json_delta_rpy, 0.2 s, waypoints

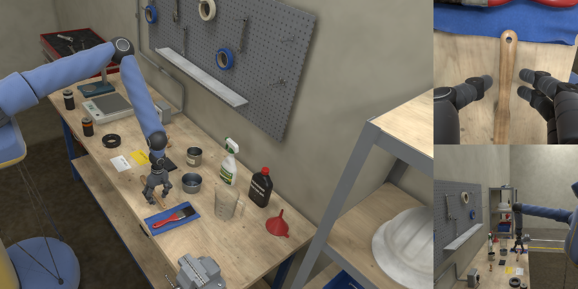R 624 -506 41, 1 0 -100, -100 4 -1, 40, tips 0 -32 176, 15 30 178, -15 30 178. Camera 32 -1517 1298, 54 58 -61, 78 -62 10

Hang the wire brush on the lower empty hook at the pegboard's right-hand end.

{"arm": {"position": {"x": -0.1, "y": -0.4, "z": 0.0}, "grip": 0.20, "thumb": {"thumb_x": 0.0, "thumb_y": 5.0, "thumb_z": 0.0}, "index": {"index_x": 0.0, "index_y": -5.0, "index_z": 0.0}, "middle": {"middle_x": 0.0, "middle_y": -4.0, "middle_z": 0.0}}}
